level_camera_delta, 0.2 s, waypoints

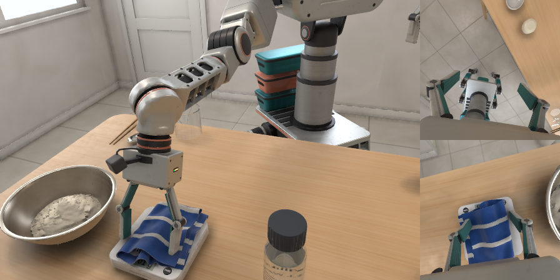R -153 487 448, -15 92 -35, -92 1 40, 101. L 565 250 862, 0 100 0, -93 0 -37, 144. Camera 534, -3 52 86, 100 7 0

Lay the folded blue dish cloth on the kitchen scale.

R507478500501500500475 L500500500
